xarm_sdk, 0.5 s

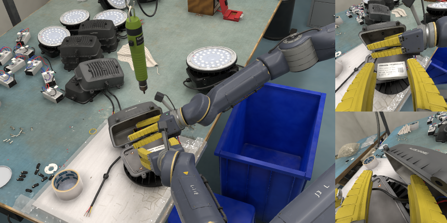R 728 352 79, 69 62 -37, 46 -77 -43, 88. L 610 376 109, 70 -42 -57, -52 -85 0, 77. Camera 80 889 964, 49 -53 -69, -78 -62 -8
right.set_servo_cartesian([728.1, 351.6, 79.5, -130.3, -55.3, -13.3])
right.set_gripper_position(678)
left.set_servo_cartesian([610.3, 375.6, 108.7, -179.8, -54.9, -31.5])
left.set_gripper_position(593)

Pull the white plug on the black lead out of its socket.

right.set_servo_cartesian([732.0, 350.2, 79.6, -130.1, -55.2, -13.4])
right.set_gripper_position(676)
left.set_servo_cartesian([610.3, 375.6, 109.0, -179.8, -54.9, -31.5])
left.set_gripper_position(416)
